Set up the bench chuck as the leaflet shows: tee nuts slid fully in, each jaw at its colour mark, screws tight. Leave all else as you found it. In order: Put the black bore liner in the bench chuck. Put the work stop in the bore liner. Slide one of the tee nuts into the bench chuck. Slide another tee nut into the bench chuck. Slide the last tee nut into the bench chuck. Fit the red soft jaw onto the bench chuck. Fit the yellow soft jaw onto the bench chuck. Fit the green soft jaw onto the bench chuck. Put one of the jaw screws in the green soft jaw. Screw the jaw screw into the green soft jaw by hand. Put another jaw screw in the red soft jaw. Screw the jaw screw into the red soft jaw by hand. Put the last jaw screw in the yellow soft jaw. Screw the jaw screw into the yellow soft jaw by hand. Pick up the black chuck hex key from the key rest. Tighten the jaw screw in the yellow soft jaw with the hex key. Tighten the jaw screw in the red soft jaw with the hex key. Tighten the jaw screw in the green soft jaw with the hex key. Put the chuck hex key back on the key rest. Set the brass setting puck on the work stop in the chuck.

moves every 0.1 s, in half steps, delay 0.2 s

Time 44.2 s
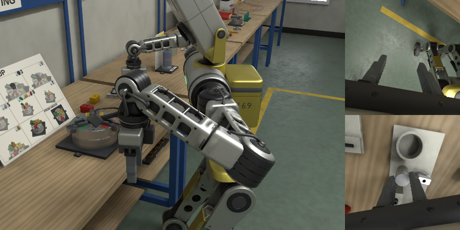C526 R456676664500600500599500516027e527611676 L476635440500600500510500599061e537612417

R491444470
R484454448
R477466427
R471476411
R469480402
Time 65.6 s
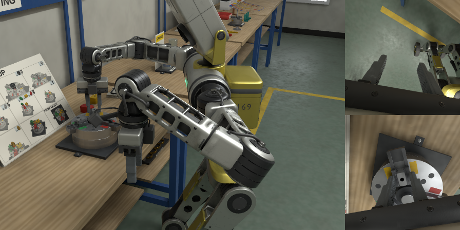C526 R425662584500600500599500515029e463617645 L476635440500600500510500599061e537612417

R505476511500496500505
R515472527500488500500
R528476548501480498500
R538488569501474498500
R545500581500468500500
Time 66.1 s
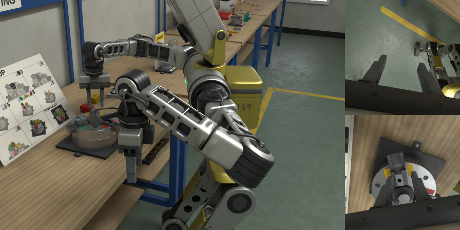C526 R428658588500600500598500520034e465616647 L476635440500600500510500599061e537612417

R549510586500464500500
R549514586500464500500
R549518586501466498500
R549520586501466498500
R549520586501464498500
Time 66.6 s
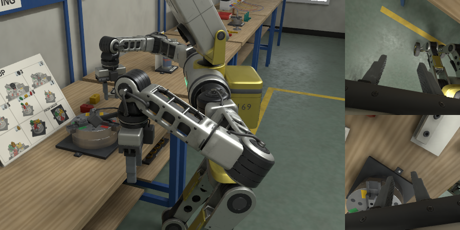C526 R440659610499600500587501549034e482616664 L476635440500600500510500599061e537612417

R547520587500464500500
R549520586500464500500
R549520586501464498500
R547520584501464498500
R547520584500464500500
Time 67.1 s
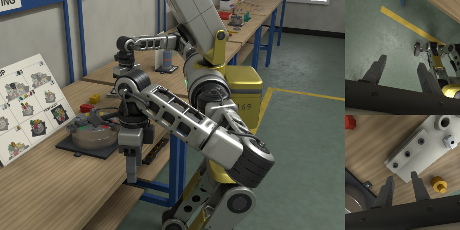C526 R453664633500600500566501575034e509616675 L476635440500600500510500599061e537612417

R547520584500466500500
R545520581501468498500e577494496
R536520565501474498500
R525516546500480500500
R513510523
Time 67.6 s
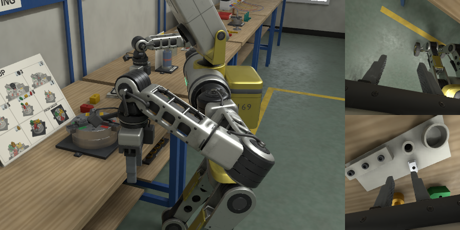C526 R466670655500600500540500592034e533612676 L476635440500600500510500599061e537612417

hold
R500500500
hold
R500502500500500500490
R500512500502498501500
R500522500
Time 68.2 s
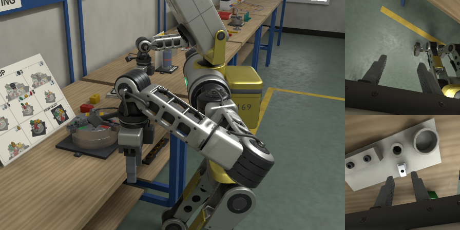C526 R468672659500600500534500594034e538612675 L476635440500600500510500599061e537612417

R500532500
R500536500
R499532502
R500524500
R500514500
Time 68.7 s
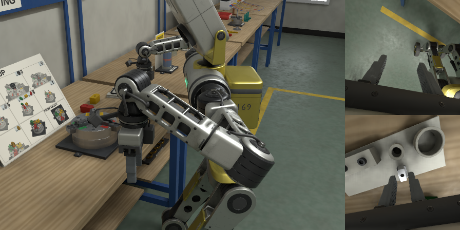C526 R468678659500600500533500594024e538612675 L476635440500600500510500599061e537612417

hold
hold
R498498499500500500476
hold
R500500500
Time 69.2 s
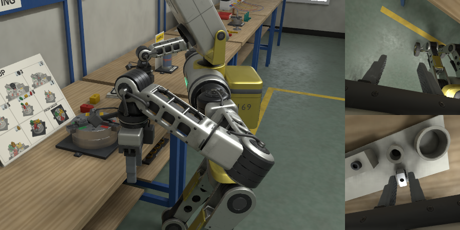C526 R468681660500600500534500594024e537612675 L476635440500600500510500599061e537612417

hold
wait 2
R500486500
R501470498
R499450494
R499440487
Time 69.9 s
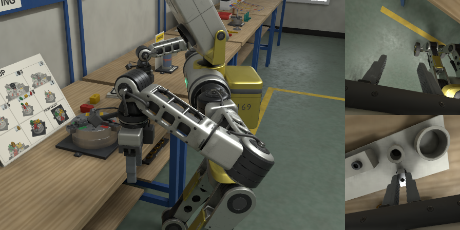C526 R468680660500600500534500594014e537612675 L476635440500600500510500599061e537612417

R497442469
R494452445
R489466423500502500500
R488478407
R488484400
